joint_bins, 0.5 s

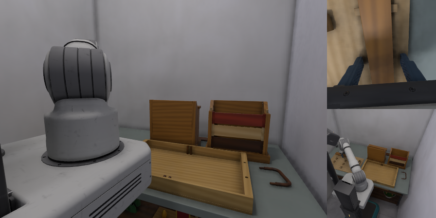R joints -49 68 65 0 47 135, 504 516 26, 0 0 -100, 100 8 0, 66. Torso joints 610. Base. Camera -180 -320 343, 88 46 -15, 46 -89 -1

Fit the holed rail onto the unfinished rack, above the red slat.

128 128 129 128 128 128 34 128 128 128 128
